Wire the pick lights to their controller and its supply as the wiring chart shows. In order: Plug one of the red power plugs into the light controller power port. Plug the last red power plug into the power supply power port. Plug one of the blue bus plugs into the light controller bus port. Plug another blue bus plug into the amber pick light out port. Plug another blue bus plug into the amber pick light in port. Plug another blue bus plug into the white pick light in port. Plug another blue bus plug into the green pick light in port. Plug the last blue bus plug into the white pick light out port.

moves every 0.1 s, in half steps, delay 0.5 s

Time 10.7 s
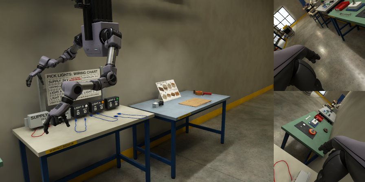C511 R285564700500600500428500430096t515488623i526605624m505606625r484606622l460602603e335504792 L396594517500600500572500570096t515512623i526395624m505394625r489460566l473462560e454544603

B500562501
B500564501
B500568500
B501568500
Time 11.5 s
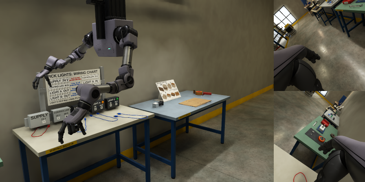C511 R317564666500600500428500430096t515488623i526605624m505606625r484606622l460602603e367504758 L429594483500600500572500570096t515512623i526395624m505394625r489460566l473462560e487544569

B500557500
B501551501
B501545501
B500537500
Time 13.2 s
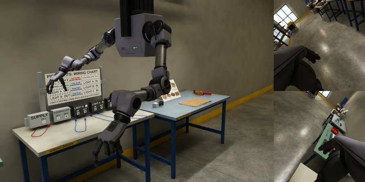C511 R360564621500600500429500430096t515488623i526605624m505606625r484606622l460602603e409504713 L472594438500600500571500570096t515512623i526395624m505394625r489460566l473462560e530544525

R570478443 L533494514501470506500t500490500i499510500m500511500
R565478448 L531494514499468506500t500490500i499510500m500511500
R559480456 L534496516499466506500t500489500i499510500m500511500
R544486465 L536496515501466506500t500489500i499510500m500511500
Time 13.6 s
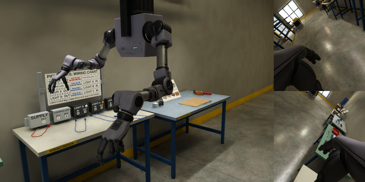C511 R369560613500600500429500430096t515488623i526605624m505606625r484606622l460602603e426536698 L477593440497600500560502580090t515506624i525401626m505400625r489460566l473462560e536547529

R523492481 L538494517501464506500t500489500i499510500m500511500
L536494519501464506500t500490500i499511500m500507500
R500500502 L534496520501464506500t500496500i499506500m500505500
L538494517499462506500t500498500i500504500m500504500
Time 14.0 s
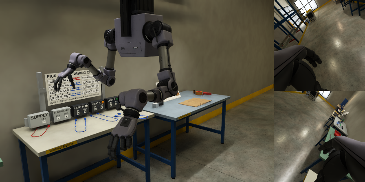C511 R384556601500600499429499430096t515488623i526605624m505606625r484606622l460602603e450557659 L484592443492600498538505592064t515493624i524414626m505414625r489460566l473462560e543550535

L538492517499462506500i500502500m500501500
L536494517501464506500t501485497i499509498m500507498r500500498l500500498
L536494515501464506500t500499500i500500499m500501500r500500499l500500499
L536494517499464506500t500501500i500498500r500500501
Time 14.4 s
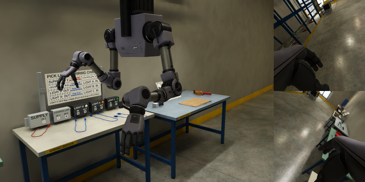C511 R388554598500600500429500430096t515488623i526605624m505606625r484606622l460602603e456558648 L492591447488599496512505599038t515480624i523427626m505426625r489460566l473462560e549551540

L536494519499464506500t499505501r500500501l500500501
L536494517501464506500
L536494515501462506500
L536494517501464506500
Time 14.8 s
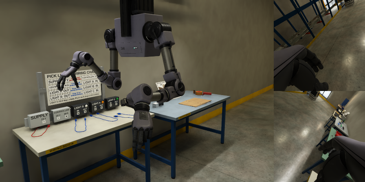C511 R388554598500600500429500430096t515488623i526605624m505606625r484606622l460602603e456558648 L501589450484598492480505598023t516472623i522434625m505432624r489460565l473462559e553551544

L536494517501464506500
L534494516501466506500
L527494513501472506500
L520496510501480504500
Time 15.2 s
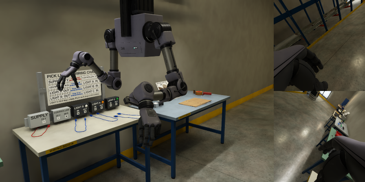C511 R388554598500600500429500430096t515488623i526605624m505606625r484606622l460602603e456558648 L508587453482598488457504590032t515477624i523430625m505430625r489460566l473462559e557551546

L511498504500490500500
L502500502
hold
hold
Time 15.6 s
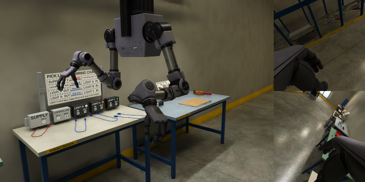C511 R388554598500600500429500430096t515488623i526605624m505606625r484606622l460602603e456558648 L515586457481597483435500576032t515477624i523430625m505430625r489460566l473462560e560551547

B500499499
B501497495
B502495489
B503492482
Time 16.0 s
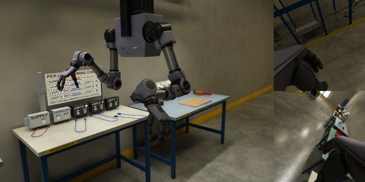C511 R388554598500600500429500430096t515488623i526605624m505606625r484606622l460602603e456558648 L517586458482597482430500571032t515477624i523430625m505430625r489460566l473462560e560551548

B505489475
B506485468
B507482462
B507480456
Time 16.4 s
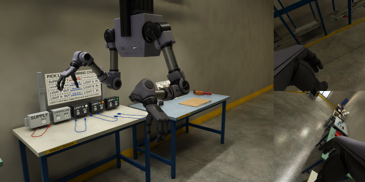C511 R387554600500600500428500431096t515488623i526605624m505606625r484606622l460602603e456558649 L514586458481597482431500572032t515477624i523430625m505430625r489460566l473462560e558551547

B508477450
B509475446
B510472440
B511470436
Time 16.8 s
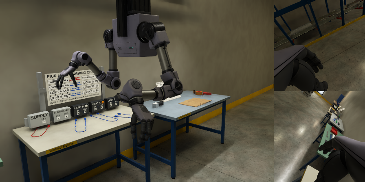C511 R379554617500600500421500439096t515488623i526605624m505606625r484606622l460602603e453558657 L489586461480597485439500580032t515477624i523430625m505430625r489460566l473462560e545551545

B511469433
B511467428
B512465425
B513463421
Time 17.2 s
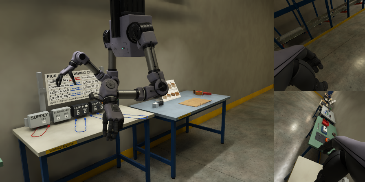C511 R371554640500600500412500452096t515488623i526605624m505606625r484606622l460602603e450558670 L457586470478597488452500588032t515477624i523430625m505430625r489460566l473462560e523551545

B513463420
B512462419
B512461416
B513461416
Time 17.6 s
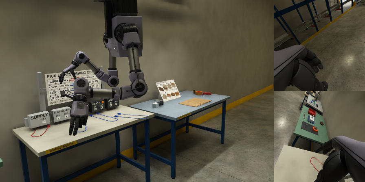C511 R365554675500600500404500472096t515488623i526605624m505606625r484606622l460602603e449558688 L413586491476597493472500596032t515477624i523430625m505430625r489460566l473462560e493551550

B513460415
B513461416
B513462417
B513463419
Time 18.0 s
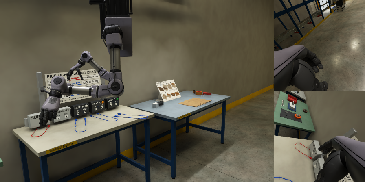C511 R369554717500600500400500496096t515488623i526605624m505606625r484606622l460602603e453558708 L369586526475597499496500600032t515477624i523430625m505430625r489460566l473462560e462551563

B513462419
B512463422
B512466427
B511468431
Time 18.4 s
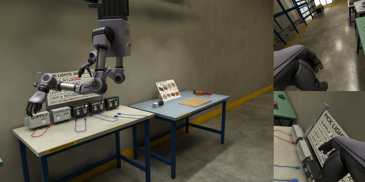C511 R385554761500600499403500525096t515488623i526605624m505606625r484606622l460602603e462558727 L332586577475597506525500597032t515477624i523430625m505430625r489460566l473462560e434551585

B511469433
B510471438
R500500500 B509474443
B508477449
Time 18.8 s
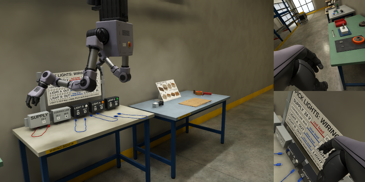C511 R404554789500600500410500544096t515488623i526605624m505606625r484606622l460602603e474558742 L315586621477597511544500590032t515477624i523430625m505430625r489460566l473462560e414551610

B508479453
B507482460
B506484466
B505487473
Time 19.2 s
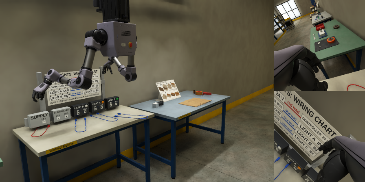C511 R427554811500600500420500560096t515488623i526605624m505606625r484606622l460602603e487558752 L307586663480597515560500580032t515477624i523430625m505430625r489460566l473462560e402551634

B504490479
B503494486
B502497493
hold
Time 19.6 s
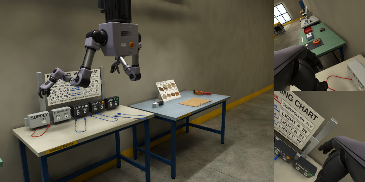C511 R444554823500600500428500570096t515488623i526605624m505606625r484606622l460602603e496558757 L306586691482597518570500572032t515477624i523430625m505430625r489460566l473462560e397551650

hold
hold
hold
hold
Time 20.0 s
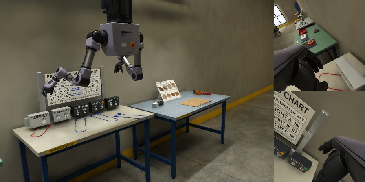C511 R450554828500600500432500573096t515488623i526605624m505606625r484606622l460602603e499558758 L307586702483597519573500568032t515477624i523430625m505430625r489460566l473462560e396551657

R500502500 L500502500
R500510500e500510500 L500510500e500510500
R500522500e500522500 L500522500e500522500
R500532500e498534502 L500532500e500534500
R500540500e500540500 L500540500e500540500
R500550500e505542495 L500548500e502544502
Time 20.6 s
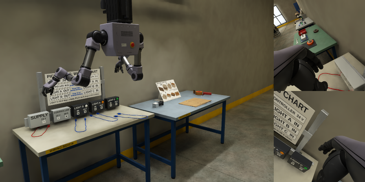C511 R450554827500600500432500573096t515488623i526605624m505606625r484606622l460602603e499558758 L307586702483597519573500568032t515477624i523430625m505430625r489460566l473462560e396551657

R500552500e507542493 L500552500e504544501
R500546500e504542497 L500546500e502542502
R500540500e500542500 L500540500e500542500
R500540500e500542500 L500540500e500542500
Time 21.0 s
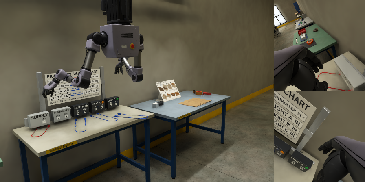C511 R450560828500600500432500573096t515488623i526605624m505606625r484606622l460602603e499564758 L307591702483597519573500568032t515477624i523430625m505430625r489460566l473462560e396557657

R500540500e500540500 L500542500e500540500
R500538500e498540500 L500540500e500540500
R500540500e500540500 L500540500e500540500
R500542500e500540500 L500540500e500540500
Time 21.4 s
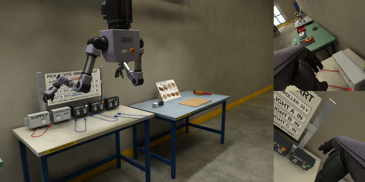C511 R450572827500600500432500573096t515488623i526605624m505606625r484606622l460602603e500573757 L307603702483597519573500568032t515477624i523430625m505430625r489460566l473462560e396567657

R500538500e500540502 L500538500e500540500
R500538500e498540502 L500540500e500540500
R500540500e500542500 L500540500e500542500
R500542500e500542500 L502542500e500542500
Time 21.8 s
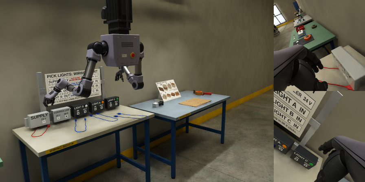C511 R450579827500600500432500573096t515488623i526605624m505606625r484606622l460602603e500582757 L307611702483597519573500568032t515477624i523430625m505430625r489460566l473462560e396576657

R500542500e500542500 L500542500e500542500
R500540500e500540500 L500540500e500540500
R500540500e500540500 L500540500e500540500
R500540500e500540500 L500538500e500540500
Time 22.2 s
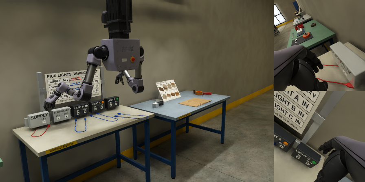C511 R450588828500600500432500573096t515488623i526605624m505606625r484606622l460602603e500591757 L307620702483597519573500568032t515477624i523430625m505430625r489460566l473462560e396584657

R500536500e496542503 L500536500e498540498
R500526500e491540508 L500526500e495538497
R500514500e493526507 L500516500e498524498
hold
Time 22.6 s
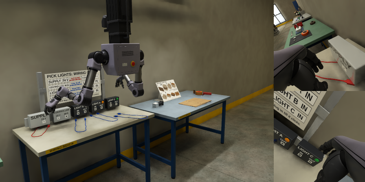C511 R450597828500600500432500573096t515488623i526605624m505606625r484606622l460602603e500600757 L307629702483597519573500568032t515477624i523430625m505430625r489460566l473462560e396593657

hold
hold
hold
L500500500
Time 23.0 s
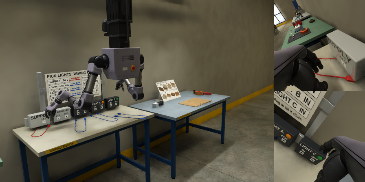C511 R450604827500600500432500573096t515488623i526605624m505606625r484606622l460602603e499608758 L307635702483597519573500568032t515477624i523430625m505430625r489460566l473462560e396601657

L498504500500504500500
L492514502498512500500
L486526501498520498500
L480536502498528498500
L476542503498532498500
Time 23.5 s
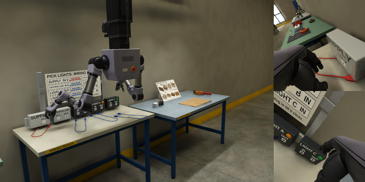C511 R450604827500600500432500573096t515488623i526605624m505606625r484606622l460602603e499608758 L307636702483597519573500568032t515477624i523430625m505430625r489460566l473462560e396601657

L476544505498534498500
L476540505498532498500
L480534504498528498500
L486524503498520500500
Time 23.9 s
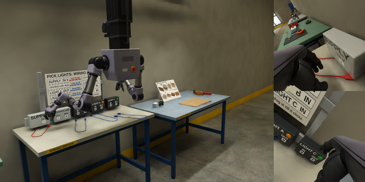C511 R450604828500600500432500573096t515488623i526605624m505606625r484606622l460602603e499608758 L305640702485597519580500560032t515477624i523430625m505430625r489460566l473462560e395600654

L494510501500510500500
hold
hold
hold
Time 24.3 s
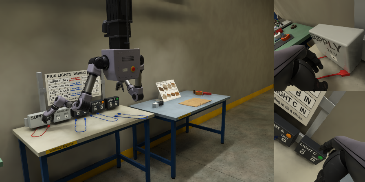C511 R450604827500600500432500573096t515488623i526605624m505606625r484606622l460602603e499608758 L300649703492598520592500539032t515477624i523430625m505430625r489460566l473462560e392599653

L488518511t500497500i500503500m500503500
L478536521t500495500i500505500m500505500
L478538525t500499500i500501500m500501500
L487534517t500495499i500502499m500502499r500500499l500500499
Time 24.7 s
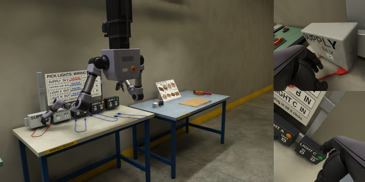C511 R450604827500600500432500573096t515488623i526605624m505606625r484606622l460602603e499608758 L299651703493598520595500532032t515477624i523430625m505430625r489460566l473462560e392598653

L493530505498498500500t500500501i500502500m500502500r500499500l501500500
L498524502t500497500i500504500m500505500r500500501
Lt500497500r500500501
L500504500t500495500i500504500m500505500
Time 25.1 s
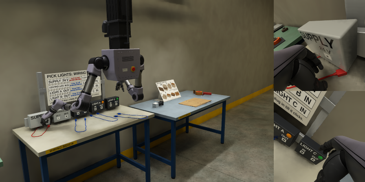C511 R450604828500600500432500573096t515488623i526605624m505606625r484606622l460602603e499608758 L295656707494598520595500532025t515473624i522433625m505433625r489460566l473462560e391600660

Lt500496500i500504500m500505500
Lt500496500i500504500m500505500
Lt500496500i500505500m500505500
Lt500496500i500505500m500505500
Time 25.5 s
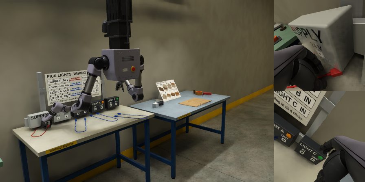C511 R450604828500600500432500573096t515488623i526605624m505606625r484606622l460602603e499608758 L294661708494598519594500533020t515472624i522436625m505437625r489460566l473463559e391601664

Lt500496500i500505500m500505500
Lt500495500i500505500m500505500
Lt500495500i500505500m500505500
Lt500494500i499505500m500505500
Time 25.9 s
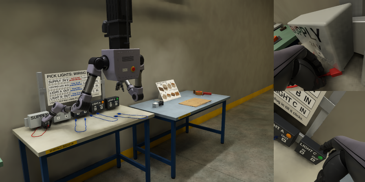C511 R450604827500600500432500573096t515488623i526605624m505606625r484606622l460602603e499608758 L294661708493598519594500533008t515466624i521441625m505443625r489460567l473463559e390601664

Lt500492499i499506499m500506499
Lt500493499i500504499m500502499
L503504495t501487496i499507498m500506497r500500498l500500499
L504504491502500500500t502480493i499510496m500509495r500500497l500500497
